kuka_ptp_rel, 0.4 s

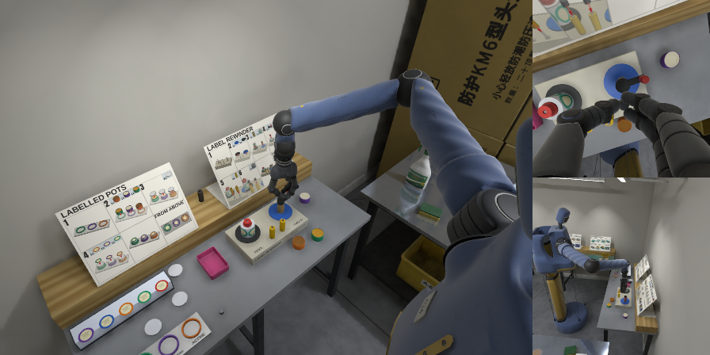R joints 102 67 -118 103 -74 -4 -102, 689 -562 197, 3 -7 -100, -68 -73 3, 2, tips 0 -13 177, 15 9 177, -15 15 179. Torso joints 839. Base. Camera 279 354 1155, 35 -67 -66, -88 -47 0

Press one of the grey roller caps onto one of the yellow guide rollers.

PTP_REL {A1 -2.17, A2 -1.49, A3 -1.33, A4 2.87, A5 2.94, A6 -1.94, A7 4.81}
GRIP(0.0)
SET_thumb({thumb_x 0.0, thumb_y -2.3, thumb_z 0.0})
SET_index({index_x 0.0, index_y 2.7, index_z 0.8})
SET_middle({middle_x 0.0, middle_y 1.9, middle_z -0.1})
